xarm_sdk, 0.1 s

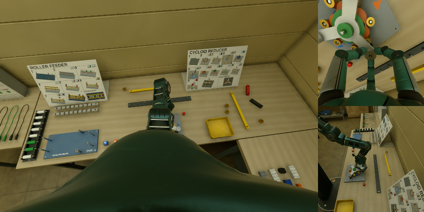R 485 -79 71, 1 0 -100, 93 37 1, 21, tips 0 -20 151, 16 9 151, -16 9 150. Base. Camera 95 -5 902, 48 -4 -88, -8 -100 0
arm.set_servo_cartesian([485.2, -78.7, 70.9, 179.6, 0.5, 111.9])
arm.set_gripper_position(123)
arm.move_thumb(0.0, -20.1, 151.0)
arm.move_index(15.6, 9.0, 150.7)
arm.move_middle(-16.3, 9.4, 150.4)
base.move(0.0, 0.0, 0.0)

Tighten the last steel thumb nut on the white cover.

arm.set_servo_cartesian([484.1, -79.5, 72.8, 179.9, -0.1, 83.4])
arm.set_gripper_position(39)
arm.move_thumb(0.0, 6.9, 135.1)
arm.move_index(-15.4, -10.0, 125.9)
arm.move_middle(14.4, -8.4, 127.4)
